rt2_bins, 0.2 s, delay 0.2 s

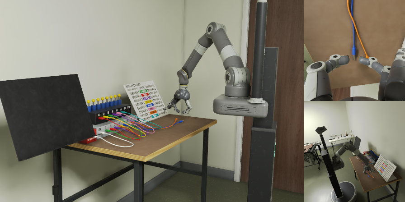R 490 -358 72, 7 -1 -100, 95 -29 7, 24, tips 0 -25 158, 30 122 159, 0 22 160, -30 125 157. Base. Camera -202 1986 545, 36 -92 -16, -93 -37 1

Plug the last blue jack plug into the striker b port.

0 128 128 128 128 128 128 215 128 128 128 128 128 128 128 128 128 128 128 128 128 128 128
